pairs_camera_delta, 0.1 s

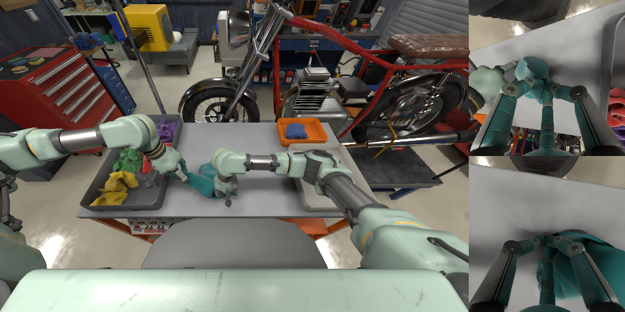R -37 159 677, -5 60 80, -92 -34 19, 4, tips 0 -13 148, 6 3 147, -8 7 148. L -188 77 576, 26 59 77, -93 36 3, 0, tips 0 5 145, 13 -7 145, -5 -1 145. Base. Head 0 52. Camera 1531, 0 -61 -79

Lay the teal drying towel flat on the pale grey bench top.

R: position x=+0 y=-1 z=-1 rotation rx=-0.1 ry=-0.2 rz=+0.1 grip=+13 thumb thumb_x=+0 thumb_y=+24 thumb_z=-14 index index_x=-27 index_y=-15 index_z=-21 middle middle_x=+26 middle_y=-18 middle_z=-21 | L: position x=+0 y=+0 z=+0 grip=+15 thumb thumb_x=+0 thumb_y=-17 thumb_z=-11 index index_x=-26 index_y=+14 index_z=-18 middle middle_x=+23 middle_y=+11 middle_z=-18 | base forward=+0 left=+0 turn_left=+0.0 | head pan=-0.1 tilt=+0.0
